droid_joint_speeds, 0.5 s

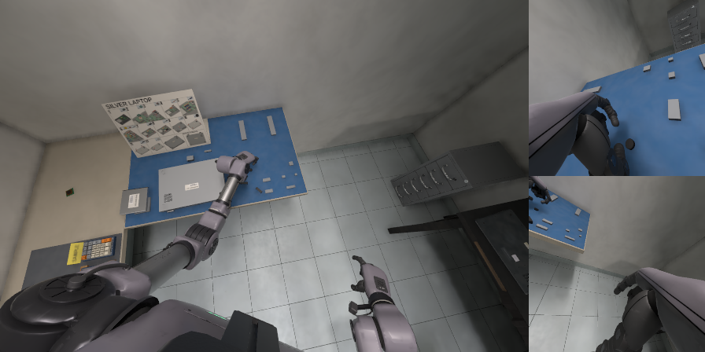R joints -52 28 136 1 -47 27, 231 -330 978, 0 0 -100, 100 0 0, 56, tips 15 -2 124, 25 95 126, 5 44 74, -11 40 66, -27 38 60. L joints 15 -2 68 13 -47 -24, 557 217 844, 2 -1 -100, -95 31 -3, 15, tips 15 -25 108, 23 -68 110, 5 -44 74, -11 -40 66, -27 -38 59. Torso joints 623. Base. Head 19 69. Camera 213 18 1710, 34 12 -93, 32 -95 0

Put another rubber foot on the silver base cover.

[0.00, 0.00, 0.00, 0.00, 0.00, 0.00, 0.42, 0.000, 0.000, 0.000, 0.000, 0.000, 0.000, 0.000, 0.000, 0.000, 0.000, 0.000, 0.000, 0.000, 0.000, 0.000, 0.09, 0.01, -0.35, 0.06, 0.26, -0.07, 0.84, 0.000, 0.000, 0.000, 0.000, 0.000, 0.000, 0.000, 0.000, 0.000, 0.000, 0.000, 0.000, 0.000, 0.000, 0.000, 0.000, 0.000, 0.000, 0.000, 0.00, 0.00]
